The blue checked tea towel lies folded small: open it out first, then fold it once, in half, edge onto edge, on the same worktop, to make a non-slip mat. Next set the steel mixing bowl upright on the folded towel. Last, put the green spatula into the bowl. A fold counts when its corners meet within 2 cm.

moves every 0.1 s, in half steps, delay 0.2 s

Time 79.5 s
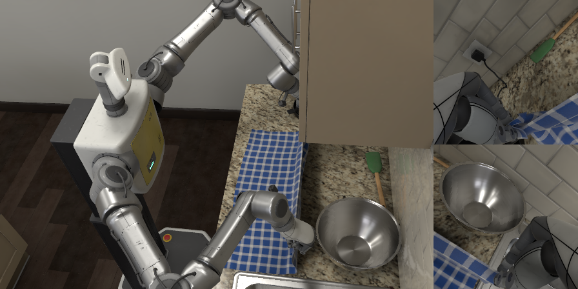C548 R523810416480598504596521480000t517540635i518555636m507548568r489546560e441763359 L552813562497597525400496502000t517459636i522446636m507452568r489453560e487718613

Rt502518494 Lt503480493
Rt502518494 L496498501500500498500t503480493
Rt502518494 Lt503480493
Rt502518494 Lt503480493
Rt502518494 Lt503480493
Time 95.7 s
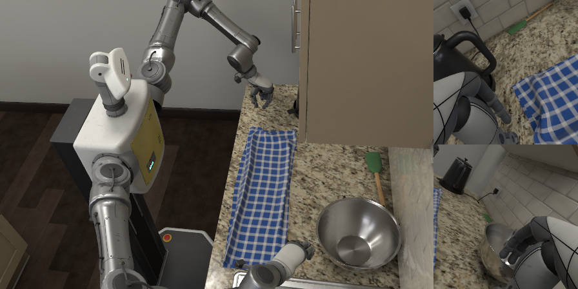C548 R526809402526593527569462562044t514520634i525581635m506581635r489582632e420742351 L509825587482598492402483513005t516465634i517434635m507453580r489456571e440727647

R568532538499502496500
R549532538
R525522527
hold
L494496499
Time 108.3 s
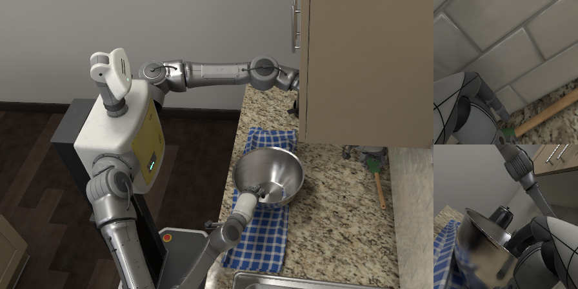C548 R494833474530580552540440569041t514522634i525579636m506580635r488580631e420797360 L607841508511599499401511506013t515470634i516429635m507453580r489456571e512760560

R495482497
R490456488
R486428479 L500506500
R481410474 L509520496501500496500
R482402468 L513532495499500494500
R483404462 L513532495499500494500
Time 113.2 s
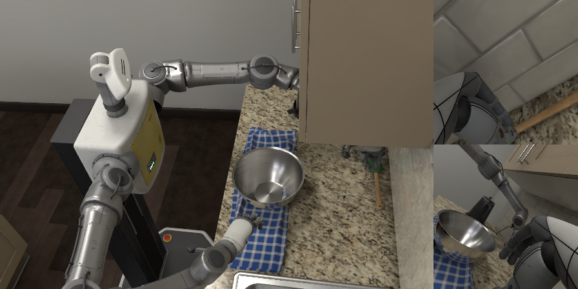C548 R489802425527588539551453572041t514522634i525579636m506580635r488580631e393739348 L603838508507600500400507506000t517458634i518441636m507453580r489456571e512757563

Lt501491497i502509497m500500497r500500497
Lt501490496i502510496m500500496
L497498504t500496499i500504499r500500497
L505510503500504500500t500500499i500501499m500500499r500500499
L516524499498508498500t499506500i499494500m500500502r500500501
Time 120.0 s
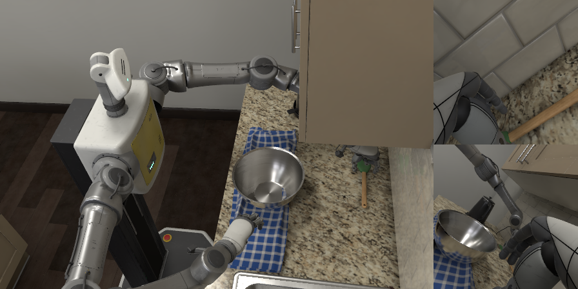C548 R489802425527588539551453572041t514522634i525579636m506580635r488580631e393739348 L600846509500600499402500519053t511495636i516400637m507453581r489456571e511764566

hold
hold
Lt501494501i500503501
Lt501491501i499506501
Lt502489501i500509501
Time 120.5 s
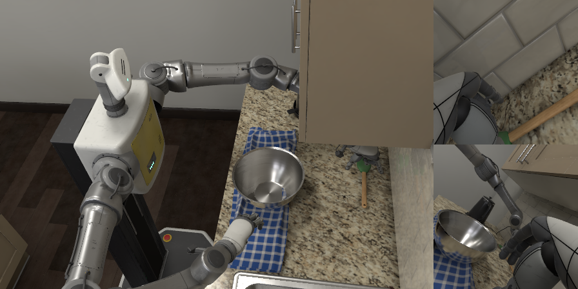C548 R489802425527588539551453572041t514522634i525579636m506580635r488580631e393739348 L600846509500600499402500519071t509508633i517390635m507453581r489456571e511764566

Lt502489500i500510500
Lt502489497i500509499
Lt502490494i500509496
Lt503490491i500509493
Lt503491491i500509491
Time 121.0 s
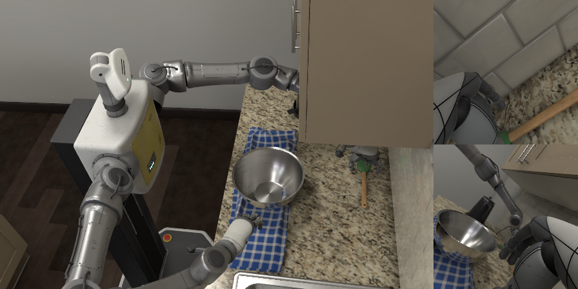C548 R489802425527588539551453572041t514522634i525579636m506580635r488580631e393739348 L600846509500600499402500519044t512490631i516406635m507453581r489456571e511764566

Lt502490494i500509491
Lt502491497i501509495
Li501510498
Li501506500
Lt500498500i500505500
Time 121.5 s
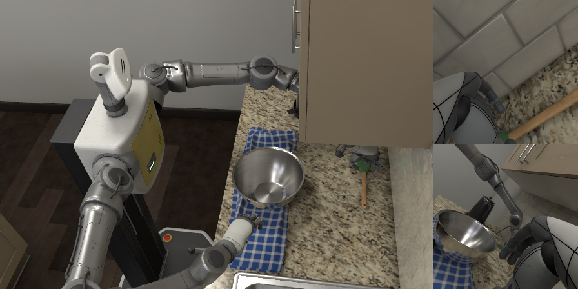C548 R489802425527588539551453572041t514522634i525579636m506580635r488580631e393739348 L600846509500600499402500519022t515476622i517422624m507453581r489456571e511764566

Lt500497500
Lt499503500i500504499
Lt500494498i502511496m500500497r500500498
L498500502t500498500i500501500m500500499r500500501
L498504502t500494499i500503499r499500500
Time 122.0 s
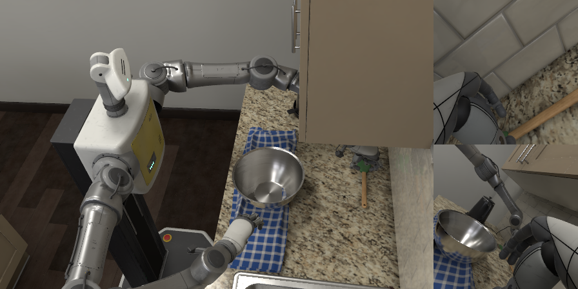C548 R489802425527588539551453572041t514522634i525579636m506580635r488580631e393739348 L600846509500600499402500519017t516474622i518430623m507453580r489456571e511764566

L498506502500502500500t500500501i499494502m500500502r500500501
L498508502
L498508502
L498508502i500499500
L498508502
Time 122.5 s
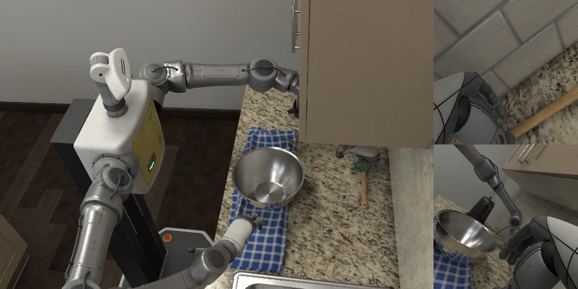C548 R489802425527588539551453572041t514522634i525579636m506580635r488580631e393739348 L600848508500600500402500520015t516471622i518427624m507453580r489456571e511766565

L498508502500502500500
L498506502
hold
hold
hold
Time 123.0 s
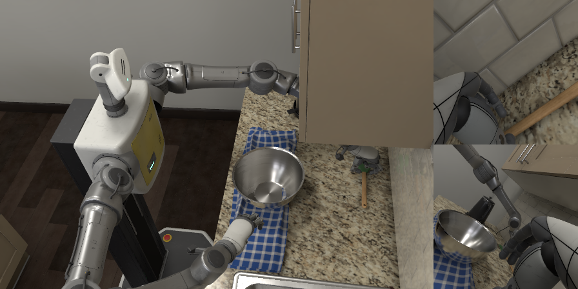C548 R489802425527588539551453572041t514522634i525579636m506580635r488580631e393739348 L600851508500600500402500521015t516471622i518427623m507453580r489456571e511768564

L497510504
L497520504
L496526501
L498522502
L495512503
L495502503500500498500
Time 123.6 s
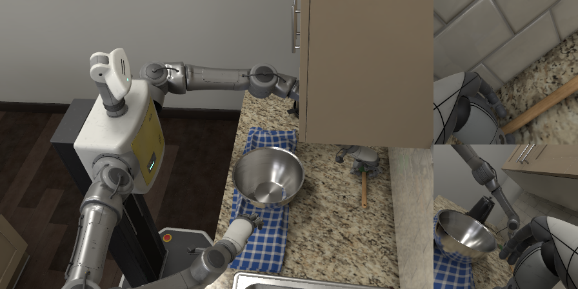C548 R489802425527588539551453572041t514522634i525579636m506580635r488580631e393739348 L600856508499600500402499521015t516471622i518427623m507453580r489457571e510772562

hold
hold
L498498502t500498500i500501500
Lt501495500i500504500
hold
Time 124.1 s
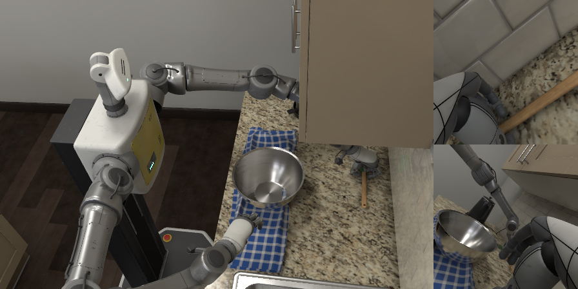C548 R489802425527588539551453572041t514522634i525579636m506580635r488580631e393739348 L600856508500600500402500521014t516471622i518427623m507453580r489457571e510772562

Lt501495500i501504500
Lt501495500i501504500
Lt501495500i501504500
Lt501495500i500504500
Lt500499500i499500500
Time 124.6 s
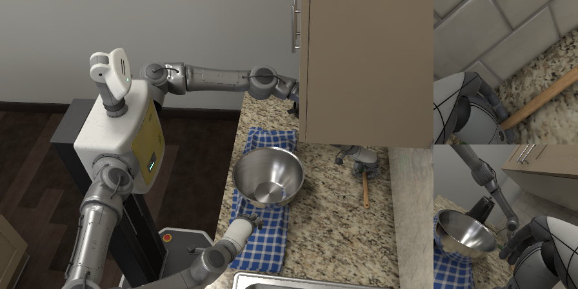C548 R489802425527588539551453572041t514522634i525579636m506580635r488580631e393739348 L600856508500600500402500521004t517463622i519433623m507453580r489457571e510772562

Lt500497499i500503499m500500499r500500499
Lt500494497i501506497m500500496r500500497
Lt500493497i501508497
L495488503t500493497i501507497m500500496r500500497
L495478503t500493498m500500497r500500497
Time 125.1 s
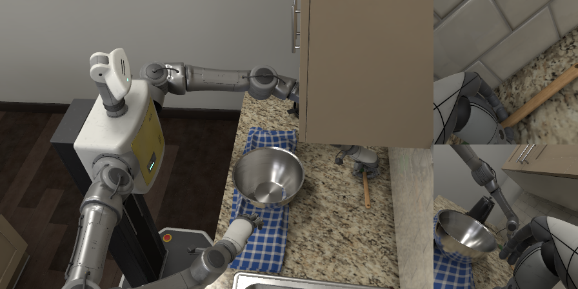C548 R489802425527588539551453572041t514522634i525579636m506580635r488580631e393739348 L600856508500600500402500521002t518462622i518434623m507453577r489456569e510772562

L495470503t500493498m500500497r500500497
L495470503t500493498m500500497r500500497
L493464503
L489458502t500493498m500500497r500499497
L487450505
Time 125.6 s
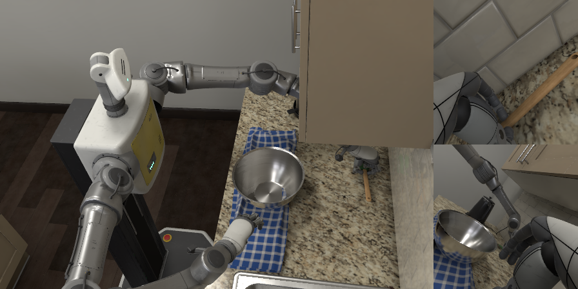C548 R489802425527588539551453572041t514522634i525579636m506580635r488580631e393739348 L600850508500600500402500521002t518462622i518434623m507453572r490456564e511767564

L485452505t500493498m500500497r500499498
L489466504t500493498m500499497r500499498
L491486502t500493498
Lt500493498m500499499r499499499
Lt500493497i501507497r499499499
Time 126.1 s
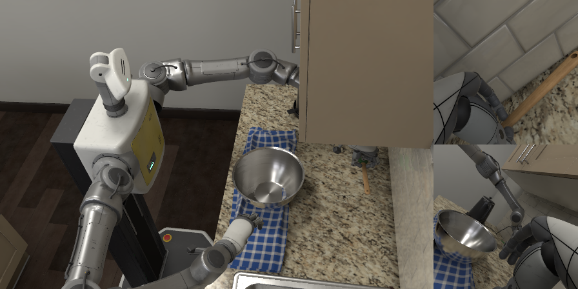C548 R489802425527588539551453572041t514522634i525579636m506580635r488580631e393739348 L598841509500600500402500521002t518462622i518434623m507452568r489455561e512760569

L496494501t500491497i502509497r500499500
L480470500498500502500t500488496i502512495
L464442499496500501500t500488495
L449420498496500501500t500487495i502513494
L442412494494500501500t500487495
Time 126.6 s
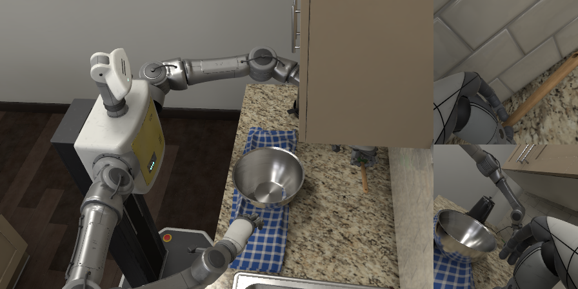C548 R489802425527588539551453572041t514522634i525579636m506580635r488580631e393739348 L594836508500600498402500521001t518461622i519436623m507452568r489454560e511755573

L436412491493498503500t500487495
L433420489493498503500t500487495
L425430485493500505500t500487495
L416440481491502504500t500487495
L409454478489500504500t500487495e485458524
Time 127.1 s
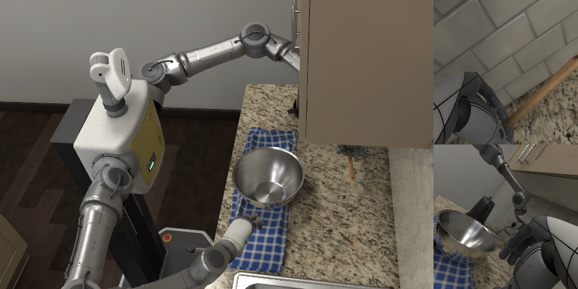C548 R489802425527588539551453572041t514522634i525579636m506580635r488580631e393739348 L578816505500600493402501520001t518461622i519436623m507452568r489454560e508737584

L404466472489500504500t500487495
L400474470489500506500t500487495
L400478470489500506500t500487495
L402478470489500504500t500487495
L402478470489502504500t500487495
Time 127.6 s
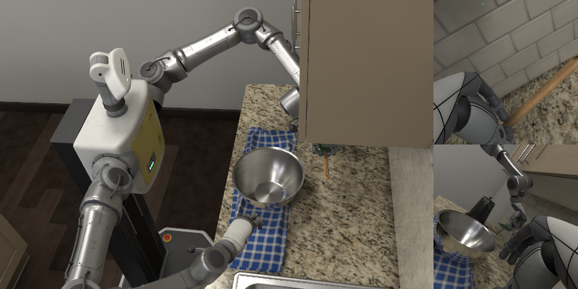C548 R489802425527588539551453572041t514522634i525579636m506580635r488580631e393739348 L554807498497598482402501520001t518460622i519436623m507452568r489454560e504728590

L400480470489502504500t500487495
L400482470489500504500t500487495e498484491
L399496474491500504500t500487495
L401512476491500504500t500487495
L406534479491502504500t500487495
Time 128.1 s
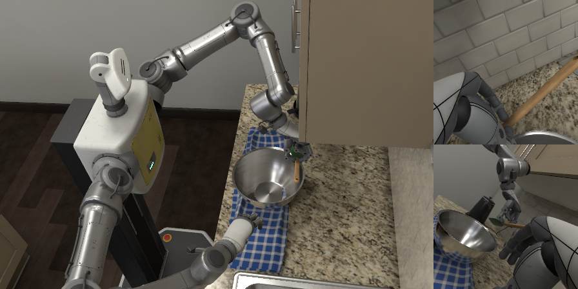C548 R489802425527588539551453572041t514522634i525579636m506580635r488580631e393739348 L529803490495596473402501520000t518460622i519436623m507452568r489454560e502724590

L415550485493502503500t500487495
L430562492493500503500t500487495
L446562495t500487495
L462558498498500502500t500487495
L475552501t500487495
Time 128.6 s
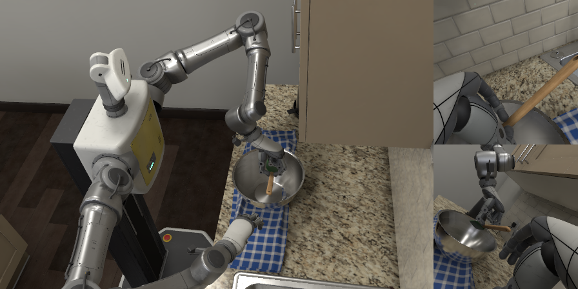C548 R489802425527588539551453572041t514522634i525579636m506580635r488580631e393739348 L509816485493594467402500520000t518460622i519436623m507452568r489454560e507735585

L487550505t500487495
L493548507t500487495i503513493e506538491
L496550507t500487495e505536495
L499548506t499487495e503538495
L498546508t499488495e503536496
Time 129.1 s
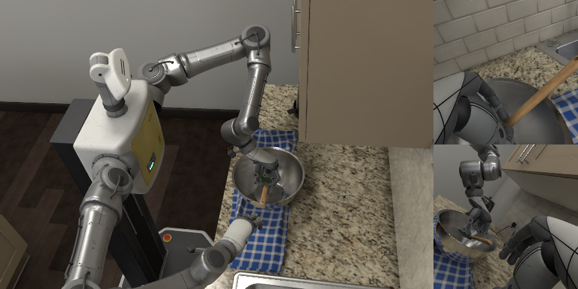C548 R489802425527588539551453572041t514522634i525579636m506580635r488580631e393739348 L506830486493594467402499520000t518460622i520435624m507452568r489454560e509745583

L498538508t499488495
L499520506t499488495
L497510504t499488495
Lt499487495i501513494
Lt499487495
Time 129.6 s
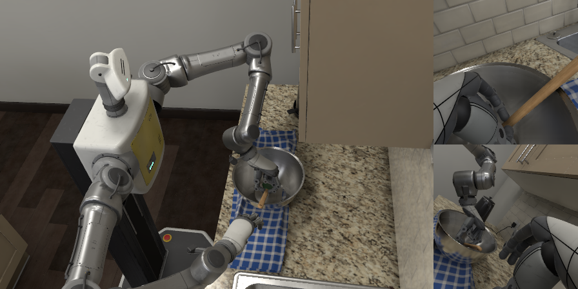C548 R489802425527588539551453572041t514522634i525579636m506580635r488580631e393739348 L506837487493594467402500520000t518460622i520436623m507452568r489454560e509751583

L500502502500500500500t500490497i501510496
Lt500497499i501503499
Lt500500499i501500500
L497500504t500501500i500499500
Li500498500
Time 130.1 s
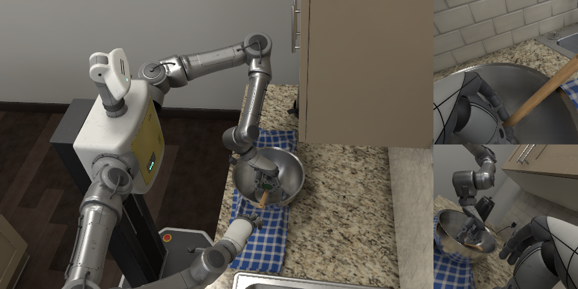C548 R489802425527588539551453572041t514522634i525579636m506580635r488580631e393739348 L506838486493594466402500520002t518462622i520436623m507452568r489454560e509752583

Lt500501500
Lt500502499i500496500
Lt499508499i499492500m500501504r500501503
Lt498513499i498489500m500501507r500502506
Lt499510501i498493501m500502508r500503507
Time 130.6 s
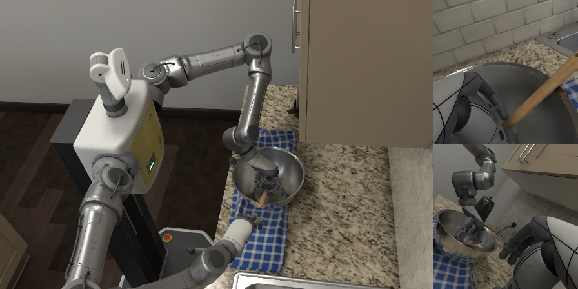C548 R489802425527588539551453572041t514522634i525579636m506580635r488580631e393739348 L506838487493594467402500520008t517465622i520431623m507452569r489454561e509752583

Lt499505501i498498501m500500507r500502507
Lm500500505
Lr500500503
Lm500500502
hold
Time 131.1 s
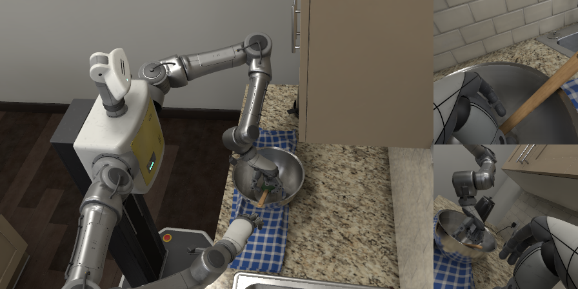C548 R489802425527588539551453572041t514522634i525579636m506580635r488580631e393739348 L506838486493594467402500520019t516475622i517425624m507453580r489457571e509752583

hold
L499494504
L500466510
L500434518
L503410527
L503400535
L505398546504500501500e463406550
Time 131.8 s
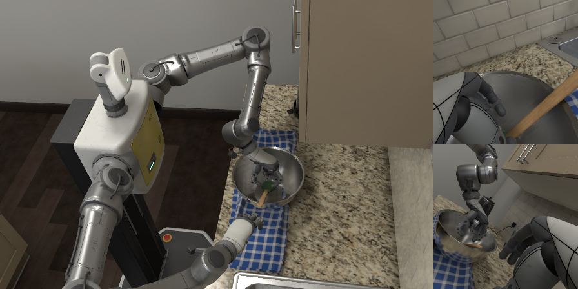C548 R489802425527588539551453572041t514522634i525579636m506580635r488580631e393739348 L507826489493594466402500520019t516475622i517425624m507453580r489457571e507742587

L507402558510498502500
L506412571513498505500
L508422581515498507500
L510440594515498507500
L510460604513498507500
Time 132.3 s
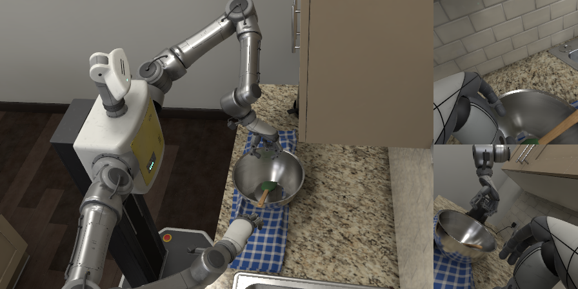C548 R489802425527588539551453572041t514522634i525579636m506580635r488580631e393739348 L509803505492596474402497518020t516475622i517425624m507453580r489457571e495721604

L509480610511498506500
L510494614511498508500e420496584
L510502614511498508500
L508502612511498506500
L506502611511498506500
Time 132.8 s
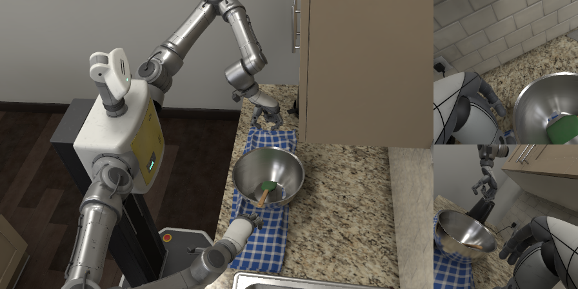C548 R489802425527588539551453572041t514522634i525579636m506580635r488580631e393739348 L512798533487598483402489516020t516475622i517425624m507453580r489457571e474718626

L507502607511498506500
L506502591509500506500
L505502568507500505500
L501500537
L500498512
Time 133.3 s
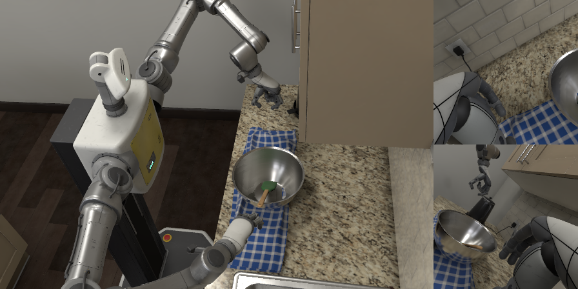C548 R489802426527588539551453572041t514522634i525579636m506580635r488580631e393739348 L514799558482598491402483514020t516475622i517425624m507453580r489457571e456722639

hold
hold
hold
hold
L498500500
